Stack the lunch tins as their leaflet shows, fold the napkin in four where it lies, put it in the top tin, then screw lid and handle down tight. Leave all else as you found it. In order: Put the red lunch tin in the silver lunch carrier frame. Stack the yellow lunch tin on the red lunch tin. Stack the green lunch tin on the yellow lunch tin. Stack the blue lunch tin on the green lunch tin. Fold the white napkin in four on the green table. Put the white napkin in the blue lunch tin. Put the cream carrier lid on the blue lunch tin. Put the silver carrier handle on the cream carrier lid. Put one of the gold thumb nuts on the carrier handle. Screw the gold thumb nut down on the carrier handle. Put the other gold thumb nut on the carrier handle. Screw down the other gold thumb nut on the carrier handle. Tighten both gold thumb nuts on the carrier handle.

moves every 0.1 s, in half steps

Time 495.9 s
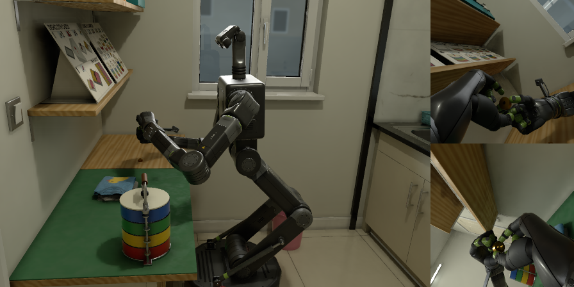C518 R423620670530442424407500464010t515529624i515564626m507545563r490543556l478542551e507659730 L424618667470557577521582447026t515482625i515425625m506457574r490460566l479461560e486625556

L500498504
Lt500493500i500505500
Lt500494500i500505500
Lt500494500i500505500
Lt500499499i500505500
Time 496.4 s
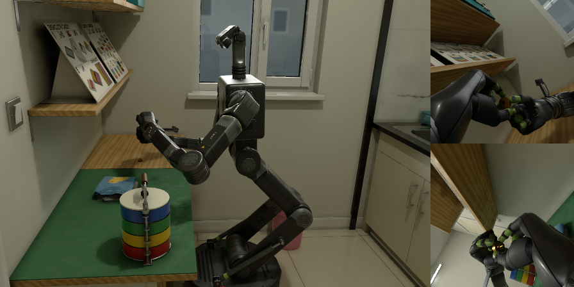C518 R423620670530442424407500464010t515529624i515564626m507545563r490543556l478542551e507659730 L424618668470557577521582447013t515473625i516433625m506457574r490460566l479461560e486625556

Lt500500499i500505500
R502500500 Li500505500
Li500503500
Lt500494499i500504499r500500499l500500499
Lt501489498i501507498m500500497r500500497l500500497
Lt501488497i501509497l501500497
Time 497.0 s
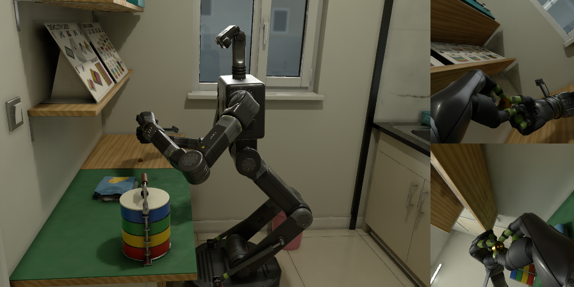C518 R423620670530442424407500464010t515530624i515564626m507545563r490543556l478542551e507659730 L424618668470557577521582447011t515473624i515437626m506457574r490460566l479461559e486625556

Lt501488497i501510497m500500497r500500497
Lm500500497r500500497l501499497
Lm500500497r500500497
Lm500500497r500500497l500500498
Lm500500497r500500497l500500498
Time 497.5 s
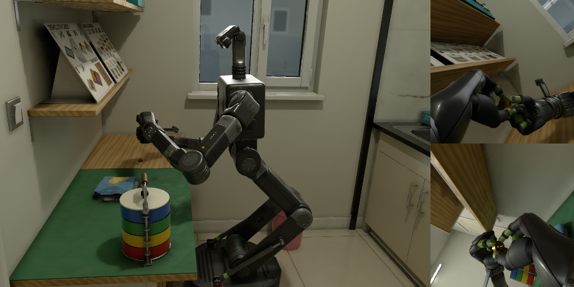C518 R423620670530442424407500464010t515530624i515564626m507545563r490543556l478542551e507659730 L424618668470557577521582447010t515472624i515438625m507456569r490460560l479460555e486625556

Rt501505499i501494499
Rt499500500i500499500 Lm500500497r500499498l500499498
Rt500499500i500501500
Rt500498500i500501500 Lm500500497r499499498
Rt500498500i500502500
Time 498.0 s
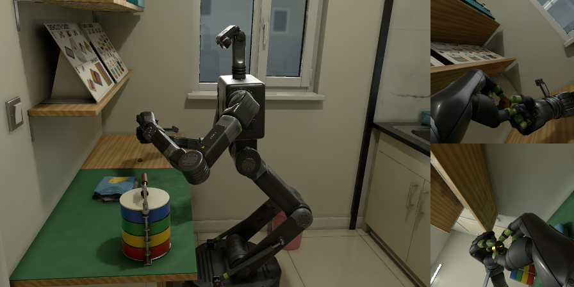C518 R423620670530442424407500464013t515528625i515566626m507545563r490543556l478542551e507659730 L424618668470557577521583448010t515472624i515438625m507456565r490459558l479459552e486625556

Rt500497500i500503500 Lm500499498r500499499l500499499
Rt500492500i500508499m500498503r500500503l500499503
Rt500492500i500509499m500498507r500499503
Rm500498507r500498507l501498506 Lr499498499
Ri500503500m500500506r500499504
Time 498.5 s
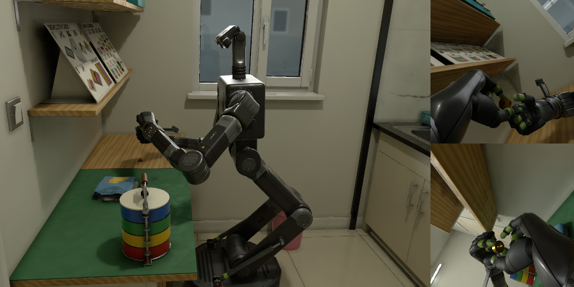C518 R423620670530442424407500464025t515519625i515575625m507543569r490541560l478540555e507659730 L424618668470557577521582447010t515472624i515438625m507455563r490458556l478458551e486625556

Rm500500505l500500503
Rr500500502l500500502
Ri500499500
Rr500500502
Rr500500502l500500501
Rm500500501
R500500502e499498510
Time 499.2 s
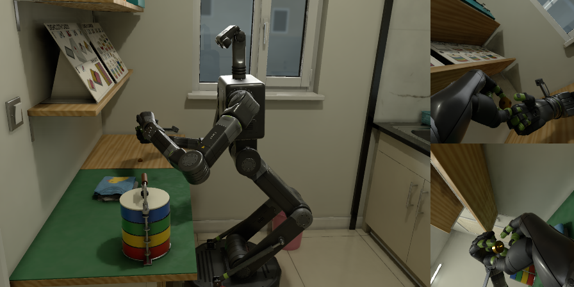C518 R423620670530442424407500464026t515518624i515575625m507543574r490541565l478539559e507659730 L424618668470557577521582447010t515472624i515438625m507455563r490457556l478458551e486625556

R499502506r500499501
R497506510e496496518
R496508516
R494512519
R491514525
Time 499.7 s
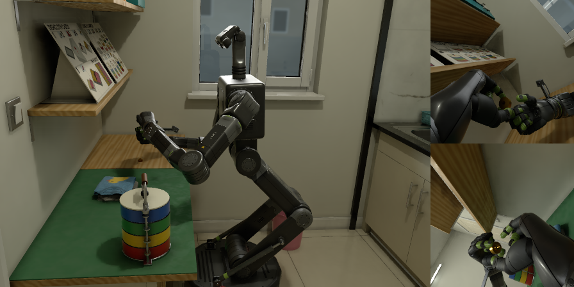C518 R422622673530442424407500464026t515518624i515575625m507543574r490540566l478539559e506658734 L424618668470557577521582447010t515472624i515438625m507455563r490457556l478458551e486625556

R491512521
Lt500489498i502510497
hold
R502498500
hold
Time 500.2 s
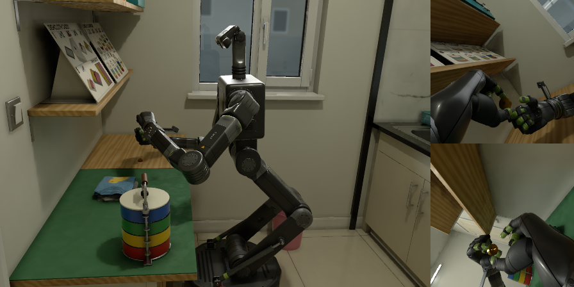C518 R421624676530442424407500464026t515518624i515575625m507543574r490540566l478539559e505658734 L424618668470557577521582447010t514472625i516438625m507455563r490457556l478458551e486625556

R502498502
R501498506502500502500 L501496494496500500500
R499496510505500505500 L504492484492500497500
R496496518509500509500 L507484473487500494500
R495496524512500514500 L509476463481502494500
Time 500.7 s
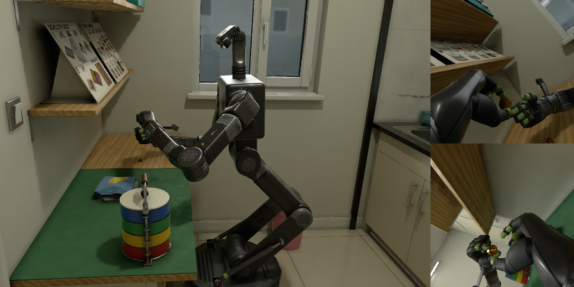C518 R420624677531445423407499464026t515518624i515575625m507543574r490540566l478539559e504657736 L424617665471560575522580445010t514472625i516438625m507455563r490457556l478458551e485619552

R496494532514500518500 L508470453477500491500
R496492536516498520500 L508470449475500489500
R496492536517498522500 L508470447473500489500
R496494532518500520500 L510472447473500489500
R496494532516502520500 L511472443473496489500
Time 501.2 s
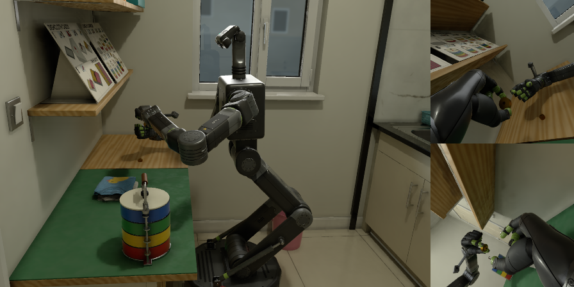C518 R419623685539462416408488462026t515518624i515575625m507543574r490540566l478539559e498654744 L426611652477576560528565429010t514472625i516438625m507455563r490457556l478458551e486600542

R496494532516502520500 L513474441475492487500
R496490532518504520500 L512474437475490487500e525444473
R496490530518504520500 L510476435477488487500
R501492528516506520500 L512476433479484487500
R501492528516506520500 L512478431481482488500
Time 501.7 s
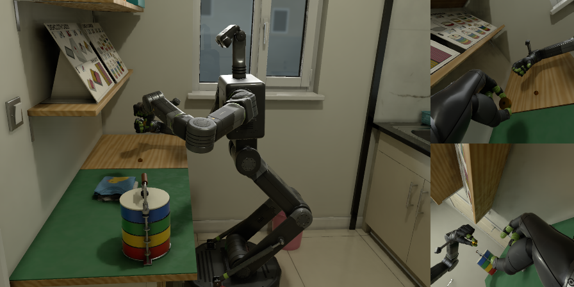C518 R418623694541484410410477463026t515518624i515575625m507543574r490540566l478539559e496649750 L429605634482590539543543420010t514472625i516438625m507455563r490457556l478458551e493587535

R501490528516508520500 L510476431483480488500
R501490528516508520500 L508476432485478488500
R503492527514508520500 L506478434485478488500t502489497i501510497
R503492525514510520500 L506480434485478490500
R504494521514510520500 L506482434487478490500
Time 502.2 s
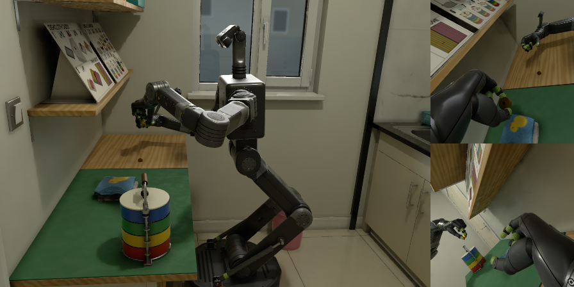C518 R418622700535504407412466465026t515518624i515575625m507543574r490540566l478539559e496647755 L431600615485596523561527426010t515472625i515438625m507455563r490457556l478458551e502580530

R504492521514510518500 L508482434487476490500
R504492521514510518500 L506484430489476491500
R503492523516512520500 L509486427489474491500
R504492521514512520500 L509486425491474491500
R504492521514512520500 L509486423491474491500
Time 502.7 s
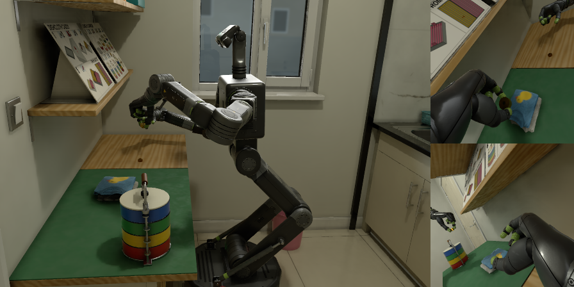C518 R418621705525520405415457468026t515518624i515575625m507543574r490540566l478539559e499646760 L433597599489599512577516438010t515472625i515438625m507455563r490457556l478458551e511577527

R504494521514512518500 L508488418491474491500
R502494520514512518500 L507490412493474493500
R502492518514510520500 L509490408495474493500
R504492519514510520500 L511488407495474493500
R504492519514512520500 L511488409495474495500
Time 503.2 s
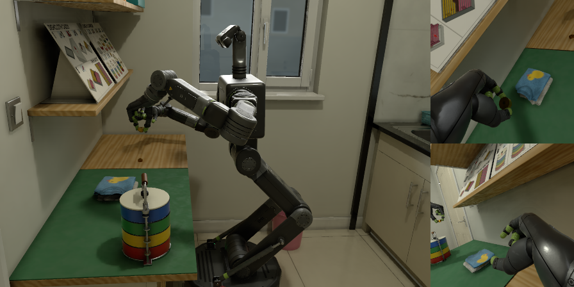C518 R418620711509536407421446471026t515518624i515575625m507543574r490540566l478539559e503645762 L435594573495600504591507459010t515472625i515438625m507455563r490457556l478458551e522576525

R504496517512512518500 L509490410496474498500
R502494518512512518500e517500512 L509492406498474498500
R502496518514512518500 L509492406498476498500
R502494518514512520500 L509494408498476496500
R504494517514512520500 L507496408498476498500
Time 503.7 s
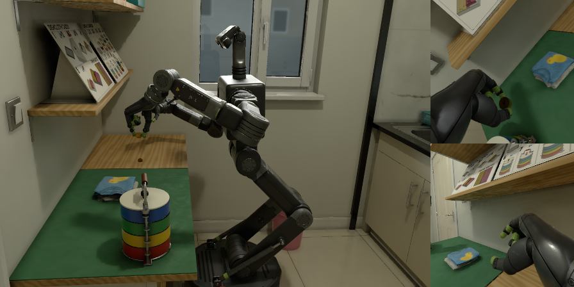C518 R418620715494546412427437472026t515518624i515575625m507543574r490540566l478539559e508645765 L438592552496600502597504478010t515472625i515438625m507455563r490457556l478458551e531577524

R504494517512512520500 L507500408498476498500
R504494517512512518500 L509500408498476498500
R504494519514512518500 L509500406498476498500
R504494519514512520500 L508502404498478498500
R502496518514512520500 L508502404498478498500
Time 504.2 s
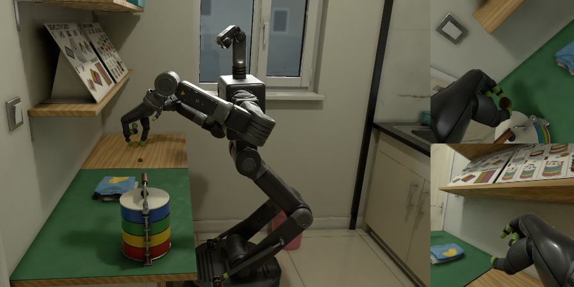C518 R419618720474555420437428471026t515518624i515575625m507543574r490540566l478539559e512645765 L440593525498600501600502501010t515472625i515438625m507455563r490457556l478458551e535577524

R500494518514512518500 L506502404498478500500
R502496518514512518500 L505504406498478500500
R504496517514510518500 L508506404498480500500t500489497
R504498517514510520500 L511508407498480500500
R504496517514512520500 L511512411498480500500
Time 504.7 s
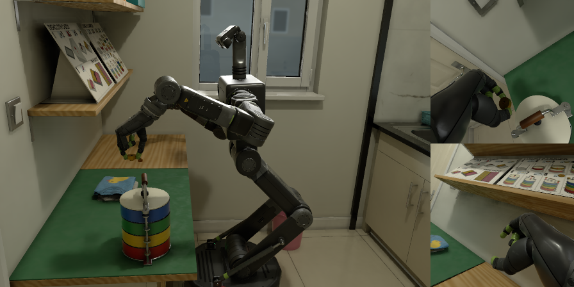C518 R419617725457558431446422467026t515518624i515575625m507543574r490540566l478539559e517647763 L442595499499600500598501520010t515471624i515438625m507455563r490457556l478458551e534577524

R504498519512512518500 L510524415500482500500
R504496517512512518500 L507536422498484500500
R502498516512510518500 L504550450498488500500
R500498514512508516500 L498558480498494500500
R498498514509506511500 L496548500
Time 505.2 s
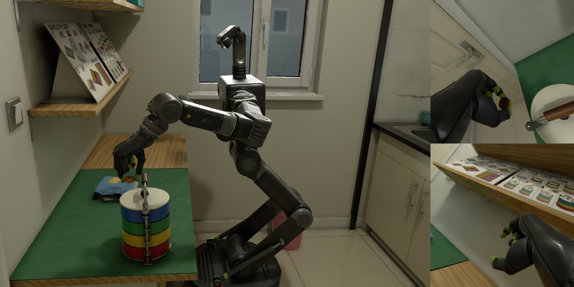C518 R419617728443558442455418464026t515518624i515575625m507543574r490540566l478539559e521649760 L444604483499600500595501531010t515471624i515438625m507455563r490457556l478458551e533578524

R499498510505504507500 L495532507
R499500506
L498504504
hold
hold
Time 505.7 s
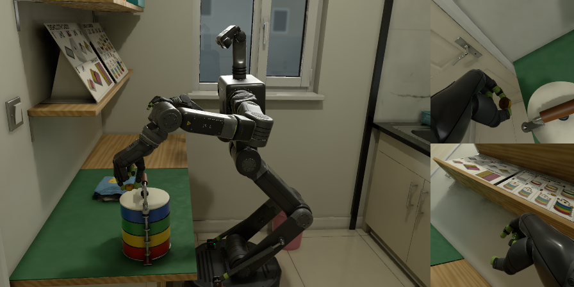C518 R419616730439557445457418462026t515518624i515575625m507543574r490540566l478539559e521649759 L444610484499600500595501531010t515471624i515438625m507455563r490457556l478458551e534578524

hold
hold
R498500502
R496500503 L496496502
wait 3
L502500504500498500500
L505502505
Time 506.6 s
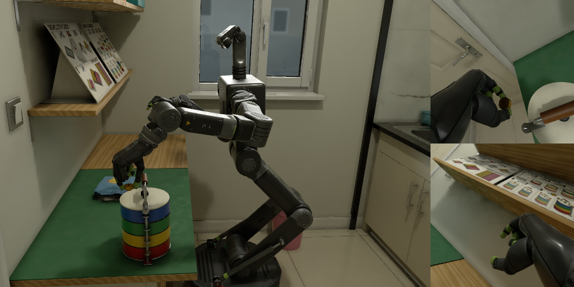C518 R419616730439557445457418462026t515518624i515575625m507543574r490540566l478539559e521649760 L443610484499600500595501531010t515471624i515438625m507455563r490457556l478458551e534578524

L513506506500498502500
R500502502500502500500 L519510506500498504500
L523514507502496504500
R500500502 L525514507502496504500
L525516507500496504500
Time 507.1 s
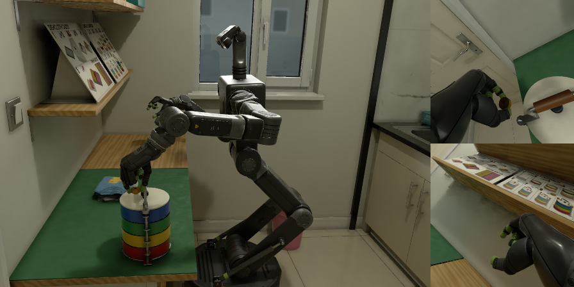C518 R419617730438557446457418462026t515518624i515575625m507543574r490540566l478539559e522649759 L448613485497600500594503534010t515471624i515438625m507455563r490457556l478458551e542576525

L525518507500496504500
L523518507
L519514506502498502500
L515510506502498502500
L508504503500498502500
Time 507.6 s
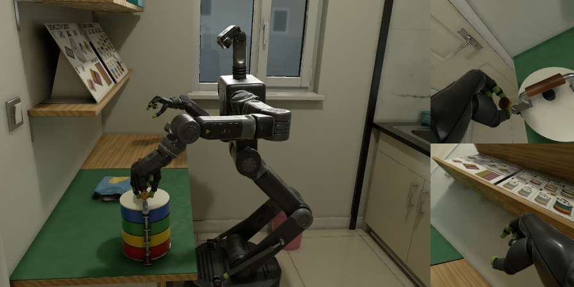C518 R419617730438557446457418462026t515518624i515575625m507543574r490540566l478539559e521649759 L454618486493600500593506537010t515471624i515438625m507455563r490457556l478458551e550574526

L504500502
hold
hold
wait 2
L498500502
L498504504
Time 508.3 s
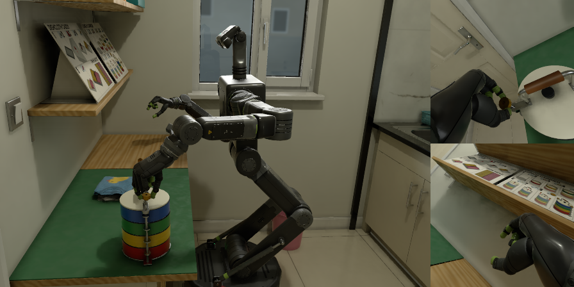C518 R419617730438557446457418462026t515518624i515575625m507543574r490540566l478539559e521649759 L455618486493600500593507537010t515471624i515438625m507455563r490457556l478458551e551574527

L500508504
L500508502
L500506502
L498504502
L498504502
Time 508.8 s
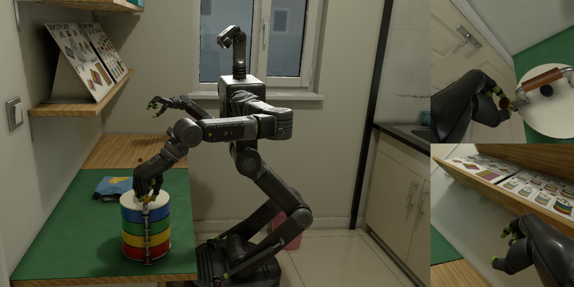C518 R419617730438557446457418462026t515518624i515575625m507543574r490540566l478539559e521649759 L455621486493600500593507537010t515471624i515438625m507455563r490457556l478458551e551574527

L496504502
hold
L498500502
L500500502
L500502502
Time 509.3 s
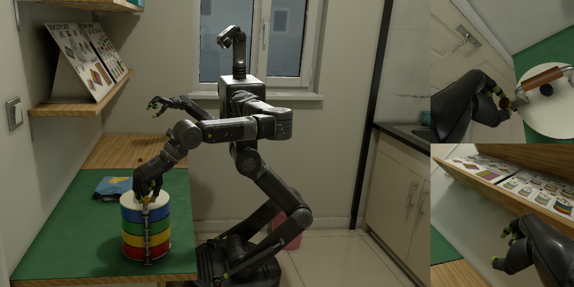C518 R419617730438557446457418462026t515518624i515575625m507543574r490540566l478539559e521649759 L455622486493600500593507537010t515471624i515438625m507455563r490457556l478458551e551574527

hold
L498500502
L496500502
hold
L498500502
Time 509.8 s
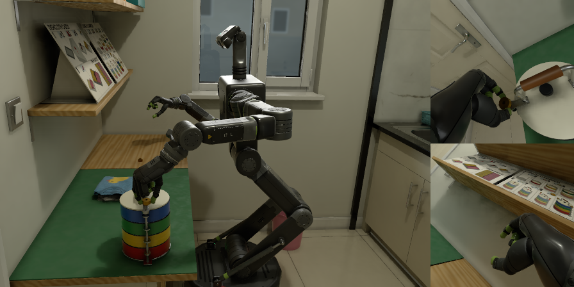C518 R419617730438557446457418462026t515518624i515575625m507543574r490540566l478539559e521649759 L455622486493600500593507537010t515471624i515438625m507455563r490457556l478458551e551574527

hold
L498500502
L498500502
L498502502
hold
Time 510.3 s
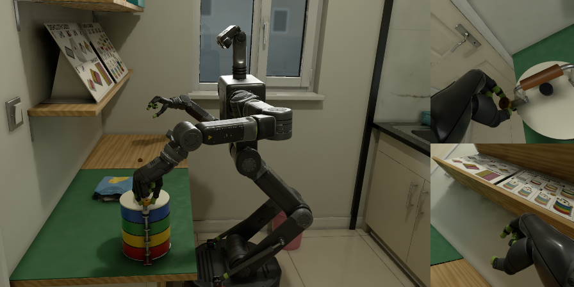C518 R419617730438557446457418462026t515518624i515575625m507543574r490540566l478539559e521649759 L455623486493600500593507537010t515471624i515438625m507455563r490457556l478458551e551574527

hold
hold
hold
L498502502
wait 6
L498500502
hold
hold
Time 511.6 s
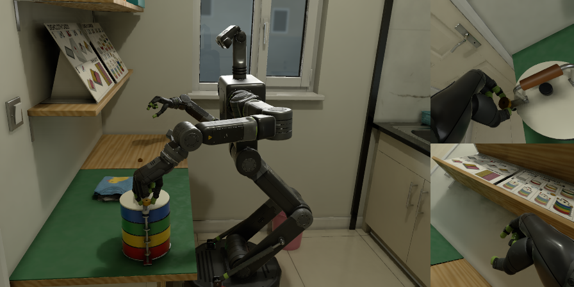C518 R419617730438557446457418462026t515518624i515575625m507543574r490540566l478539559e521649759 L455623486493600500593507537010t515471624i515437625m507455563r490457556l478458551e551574527

L498502502500504500500
L498502502500512500500
L498500502500520500500
L498500502500526498500
L498502502500528500500
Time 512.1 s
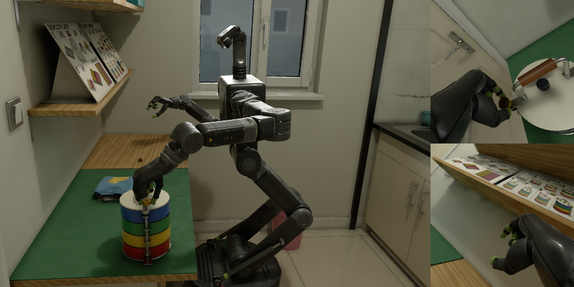C518 R419617730438557446457418462026t515518624i515575625m507543574r490540566l478539559e521649759 L455623486493600501597507523010t515471624i515437625m507455563r490457556l478458551e550574526

L498502502500530500500
L498502500500530500500
L498500502500530498500
L498500502500528500500
L498502502500530500500
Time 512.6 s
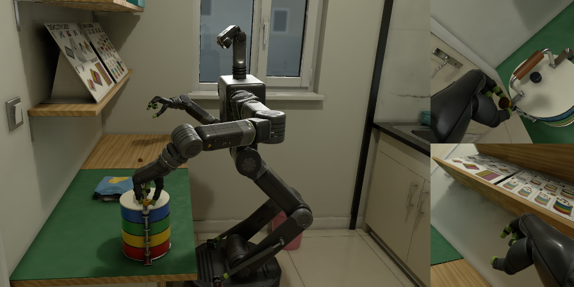C518 R419617730438557446457418462026t515518624i515575625m507543574r490540566l478539559e521649759 L455623486493600502600507500010t514471624i515437625m507455563r490457556l478458551e545576525

L498502502500528500500
L498500502500526498500
L496500502500520498500
hold
L498500502500504500500
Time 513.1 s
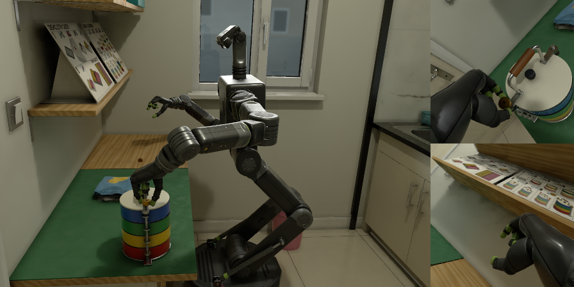C518 R419617730438557446457418462026t515518624i515575625m507543574r490540566l478539559e521649759 L455623486494600504598507481010t514471624i515437625m507455563r490457556l478458551e540578525

R498500502
hold
hold
hold
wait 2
L496500500
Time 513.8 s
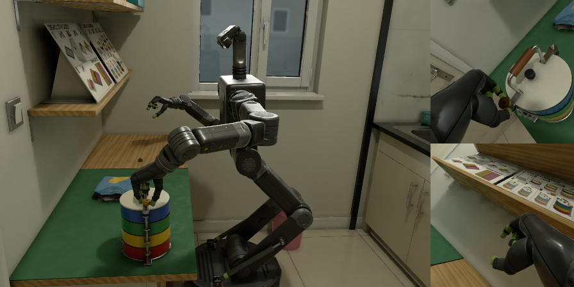C518 R419617730438557446457418462026t515518624i515575625m507543574r490540566l478539559e521649759 L455623486494600504598507480010t514471624i515437625m507455563r490457556l478458551e540578525

hold
hold
hold
hold
L496498502
hold
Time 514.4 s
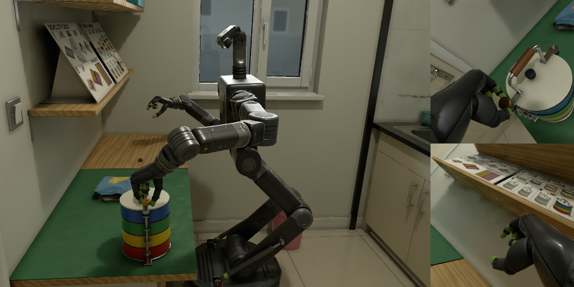C518 R419617730438557446457418462026t515518624i515575625m507543574r490540566l478539559e521649759 L455623486494600504598507481010t514471624i515437625m507455563r490457556l478458551e540578525

L496500502
hold
hold
hold
L500498502
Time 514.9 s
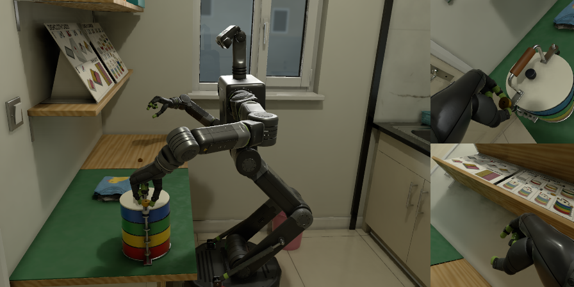C518 R419617730438557446457418462026t515518624i515575625m507543574r490540566l478539559e521649759 L455623486494600504598507481010t514471624i515437625m507455563r490457556l478458551e539578525

hold
hold
hold
Lt502489497
hold
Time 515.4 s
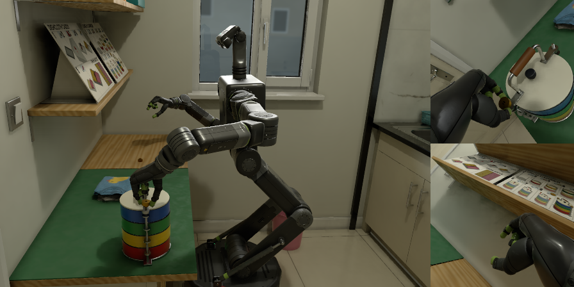C518 R419617730438557446457418462026t515518624i515575625m507543574r490540566l478539559e521649759 L455623486494600504598507481010t515471624i515437625m507455563r490457556l478458551e540578525

L498500502
L498502502
hold
L498500502
L500500502
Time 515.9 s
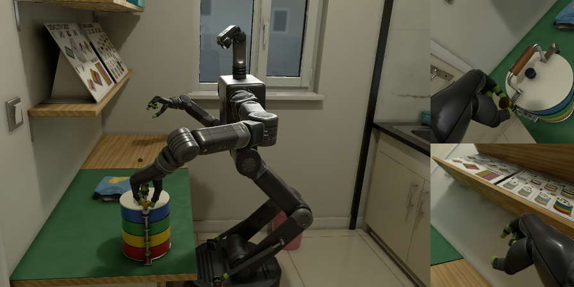C518 R419617730438557446457418462026t515518624i515575625m507543574r490540566l478539559e521649759 L455624486494600504598507481010t515471624i515437625m507455563r490457556l478458551e539578525

L500502502
hold
L498502502
hold
L498502502
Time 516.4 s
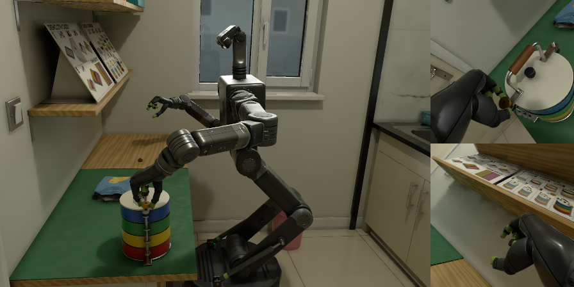C518 R419617730438557446457418462026t515518624i515575625m507543574r490540566l478539559e521649759 L455625486494600504598507481010t515471624i515437625m507455563r490457556l478458551e539578525

hold
L500500502
L500500502
hold
L498500504
hold
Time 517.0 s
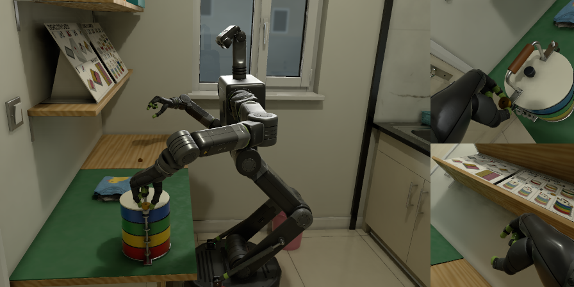C518 R419617730438557446457418462026t515518624i515575625m507543574r490540566l478539559e521649759 L455626486494600504598507481010t515471624i515437626m507455563r490457556l478458551e539578525

hold
Lt501493498i501508498
Lt500498499i500503499
Lt500501500i500499500
L500498502t500501500i500499500
Lt501502500i500498500
Li500498500
Lt500503500i500497500
Lt500501500i500497500m500501502r500501502l500501501
Lm500501506r500502504l501502503
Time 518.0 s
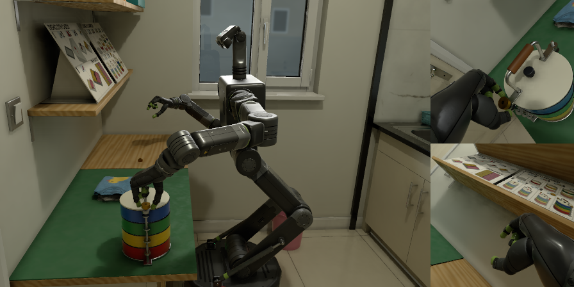C518 R419617730438557446457418462026t515518624i515575625m507543574r490540566l478539559e521649759 L455626486494600504598507480016t515475624i515431626m507456564r490458557l478459552e540578525

Lm500501508r501503505l501502505
Lt500501501m500501507r500501506l500501503
L498498502500496500500m500500502l500500502
L498498502500492500500m500500502r500500504l500500502
L498498500498484498500m499500502r500500502
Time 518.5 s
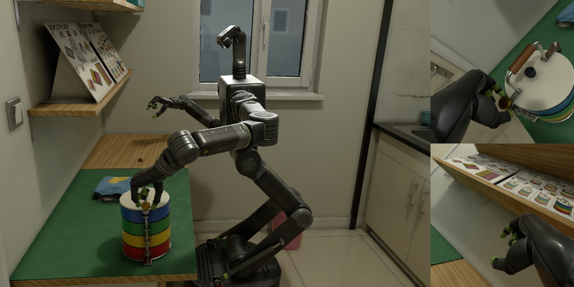C518 R419617730438557446457418462026t515518624i515575625m507543574r490540566l478539559e521649759 L455626486494600504598507483017t515476625i515431626m507457571r490459564l478460556e540578525

L498496500498478498500r500500502l500500502
L496496502498474498500m500499502l500500502
L498496502498470498500
L498498502498470496500
L498496502498470496500l501500501
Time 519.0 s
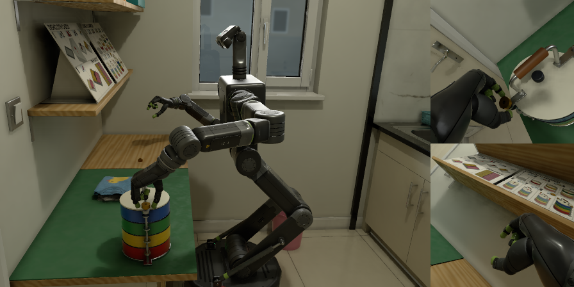C518 R419617730438557446457418462026t515518624i515575625m507543574r490540566l478539559e521649759 L455625485496600501600504507017t515476625i515431626m507457574r490459566l478461559e545576525

L498496502498470496500
L498496502498470498500
L498498502500472498500
L498496502500474498500
L498498502498480498500
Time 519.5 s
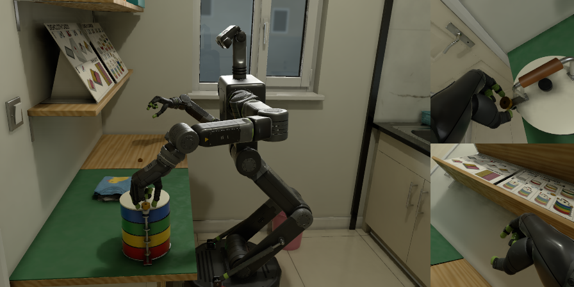C518 R419617730438557446457418462026t515518624i515575625m507543574r490540566l478539559e521649759 L455625485498600500594502533017t515476625i515431626m507456574r490459566l479461560e548574526

L498498504498488498500
hold
hold
L498498502
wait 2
Lt500493500i500506500
hold
